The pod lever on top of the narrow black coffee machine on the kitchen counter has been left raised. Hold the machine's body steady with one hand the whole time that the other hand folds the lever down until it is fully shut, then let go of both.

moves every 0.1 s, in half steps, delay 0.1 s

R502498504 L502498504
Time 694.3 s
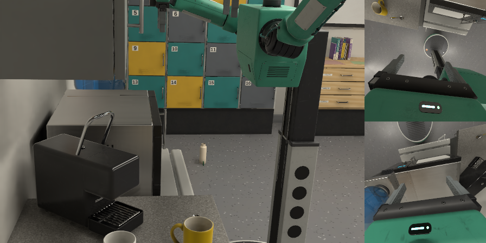C518 R481547672500600500511500401110e483518762 L539528620501600500490501599110e606492560

L495510496501496502500
L483530482504490507500
L470552462506484511500
L458568443506478515500
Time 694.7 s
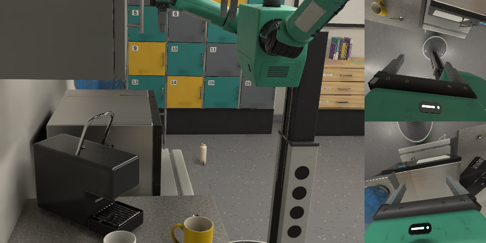C518 R481547672500600500511500401110e483518762 L535534616497600502483498599110e606499556

L448574433507476517500
L446572429508476519500
L445566428508474519500
L445562428508474519500
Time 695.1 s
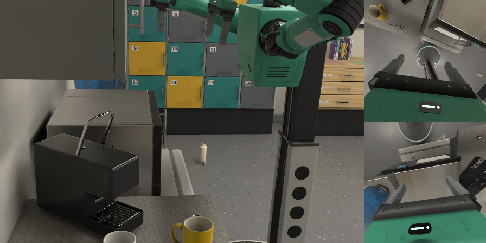C518 R481547672500600500511500401110e483518762 L523549601484598506467488594110e603524545

L441562425507474517500
L440562423505474518500e449688489
L438560420505474518500e466658505
L442558418507474517500e498614513
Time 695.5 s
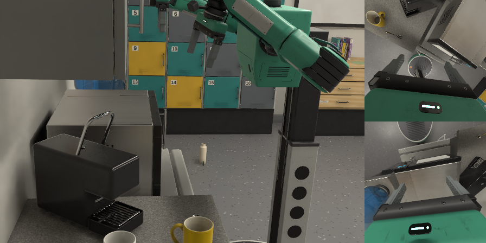C518 R481547672500600500511500401110e483518762 L510562585470595508453478585110e594561542

L442554418507474517500e514572513
L444552417506472519500e517558514
L441552416506472519500
L438552415506474519500
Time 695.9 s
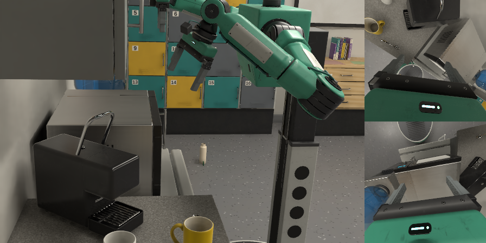C518 R482547672500600500511500401110e483517762 L499572570459591507442468575110e596573545

L434552415507474517500
L434552415507474517500
L434550420506474519500
L435552422506472519500
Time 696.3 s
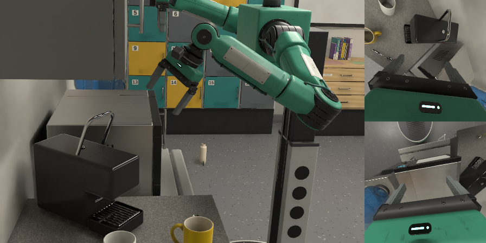C518 R481547672500600500511500401110e483518762 L483586550446584504434455560110e596583548

R505498504 L437552430505474518500e477532512
L439552442507476517500
L449542460505482513500
L465530478503488510500
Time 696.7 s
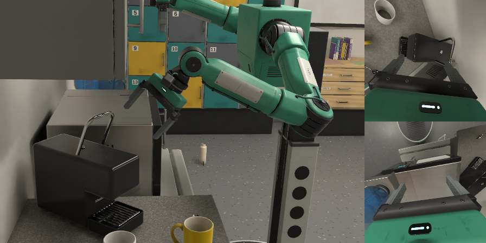C518 R481547672500600500511500401110e483517762 L470597538437578498430445546110e591589550

L484514491499492507500
L496504497
L503496501
L504496503500500500500
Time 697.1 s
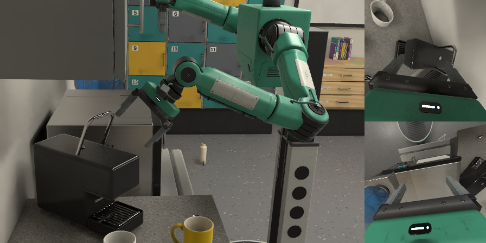C518 R481547672500600500511500401110e483517762 L468599536435576496431443544110e590590551

hold
L496502502
L489510506
L483516507
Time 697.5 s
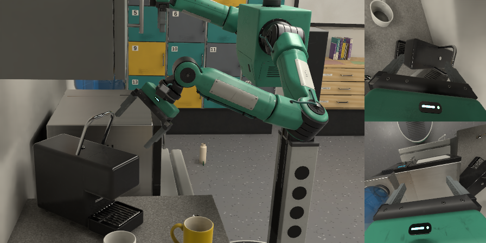C518 R481547672500600500511500401110e483517762 L467600536435576496430443543110e589590551

L479520507
L475522509
L473520510
L473510513
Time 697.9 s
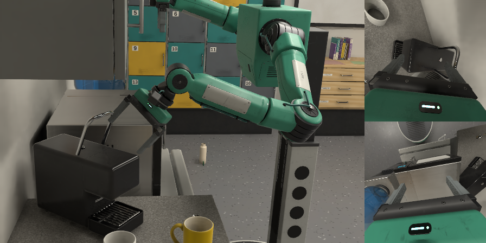C518 R481547672500600500511500401110e483517762 L462605537435576497430443543110e586592552

L471500518e461516512
L474492519
L477490517
L484490513
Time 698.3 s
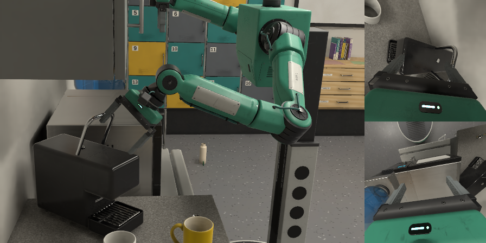C518 R481547672500600500511500401110e483517762 L455605541435576496430443544110e578594554

L490492510
hold
L500496504
hold
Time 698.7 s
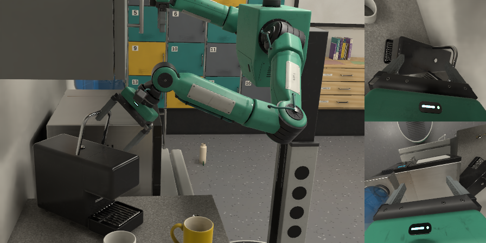C518 R481547672500600500511500401110e483517762 L453604542435576496430443544110e576594554

hold
hold
hold
L505496504
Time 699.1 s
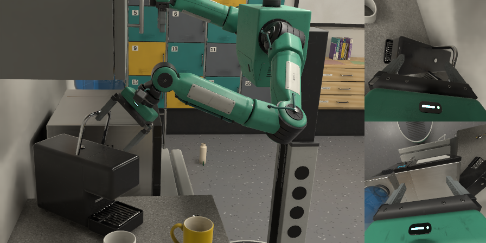C518 R481547672500600500511500401110e483517762 L453604542435576496430443543110e576595554

L506494506
hold
hold
L504496503
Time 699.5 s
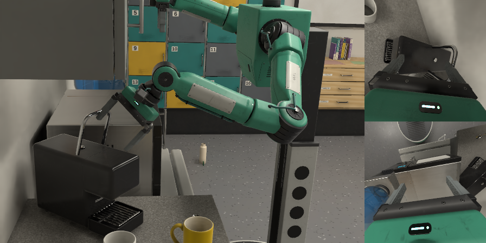C518 R481547672500600500511500401110e483517762 L453604542435576496430443543110e576594554

hold
hold
L506496499502494504500
L512496493503486505500
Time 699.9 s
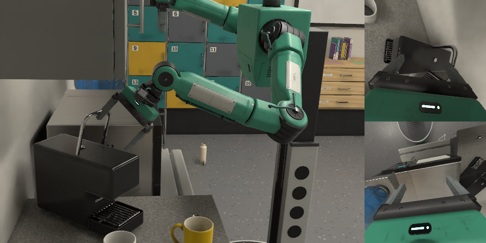C518 R481547672500600500511500401110e483517762 L454604542435576496430442542110e577595554

L519494490505476509500
L525494484507470512500
L528496480507466517500e532528512
L532498478506466519500e530536518
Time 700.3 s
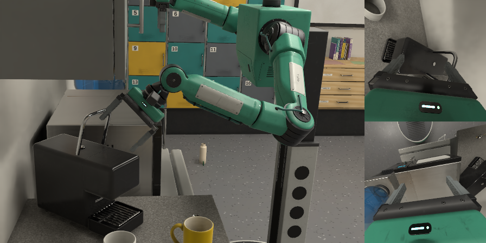C518 R481547672500600500511500401110e483517762 L457603539431571487428436528110e581596554

L532502476506468519500e533542523
L534506475505468522500
L533512473504470525500
L536522474504474528500
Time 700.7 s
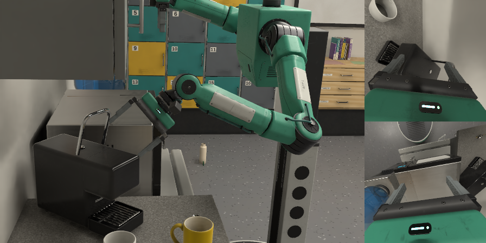C518 R481547672500600500511500401110e483517762 L464604533426561473435425508110e589604559

L536534474504482532500
L532544476501490536500
L525550479501502536500
L516550487501512536500
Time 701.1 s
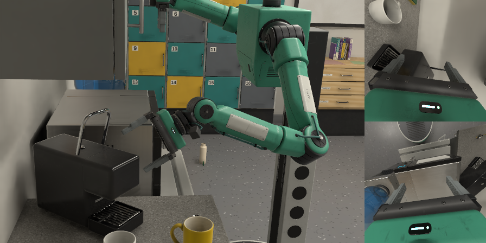C518 R482547672500600500511500401110e483518762 L471614527415541467457410500110e602619572

L508544493503520530500e547486495
L503538501503524526500e546436450
L496524502502522520500e538370402
L498514501500514513500e517318380
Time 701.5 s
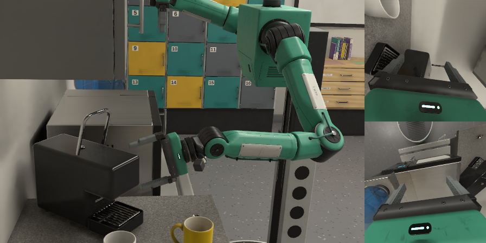C518 R481547672500600500511500401110e483518762 L471622526405525480474404503110e610615569

L501510502502510508500e484308390
L500508509503512505500e460338422
L503506505501510506500e450380450
L503504505501510506500
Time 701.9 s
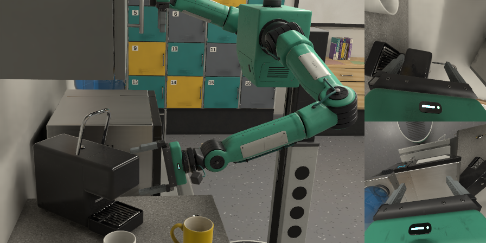C518 R481547672500600500511500401110e483518762 L470625526402519489480402504110e608575546

L503506505501512506500
L500512509503520510500
L499520510505530513500
L498522513508532514500
